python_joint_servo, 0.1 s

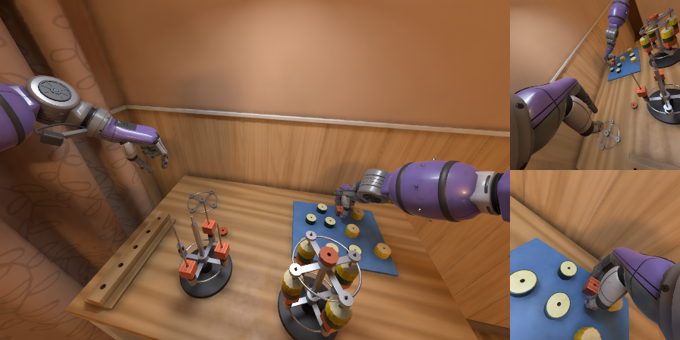R joints 103 47 -123 80 55 -36 70, 583 -310 37, 0 0 -100, 98 -17 0, 40, tips 15 19 124, 24 74 125, 6 74 125, -10 40 66. L joints -55 121 64 81 139 -56 -64, 524 261 261, 13 -10 -99, -36 92 -14, 10, tips 15 -29 124, 15 -65 125, 7 -43 74, -10 -40 66. Torso joints 520. Base. Camera 114 0 534, 82 0 -57, 0 -100 0
right.servo_j([1.795, 0.828, -2.150, 1.396, 0.963, -0.625, 1.224])
right.gripper.move(0.040)
right.move_thumb(0.015, 0.019, 0.124)
right.move_index(0.024, 0.074, 0.125)
right.move_middle(0.006, 0.074, 0.125)
right.move_ring(-0.010, 0.040, 0.066)
left.servo_j([-0.960, 2.104, 1.121, 1.417, 2.422, -0.985, -1.112])
left.gripper.move(0.010)
left.move_thumb(0.015, -0.029, 0.124)
left.move_index(0.015, -0.065, 0.125)
left.move_middle(0.007, -0.043, 0.074)
left.move_ring(-0.010, -0.040, 0.066)
torso.move(0.520)
base.move(0.000, 0.000, 0.000)

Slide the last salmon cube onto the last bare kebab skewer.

right.gripper.move(0.032)
right.move_thumb(0.015, 0.021, 0.124)
right.move_index(0.024, 0.071, 0.125)
right.move_middle(0.006, 0.072, 0.125)
right.move_ring(-0.010, 0.041, 0.065)
left.move_thumb(0.015, -0.029, 0.125)
left.move_middle(0.006, -0.043, 0.074)
